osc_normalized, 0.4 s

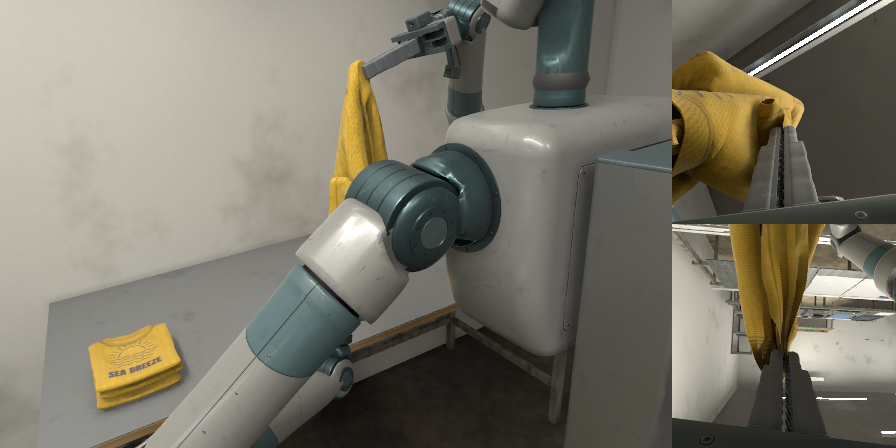R 369 84 635, -5 95 -31, -99 -3 10, 4. L 337 176 380, 29 -35 89, -23 88 41, 2. Base. Camera -340 548 665, 83 -44 -34, -49 -87 -8

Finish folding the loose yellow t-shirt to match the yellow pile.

[0.094, -0.153, -0.034, 0.000, 0.000, 0.000, 0.95, 0.137, -0.043, 0.058, 0.214, 0.038, -0.126, 1.00, 0.000, 0.000, 0.000]
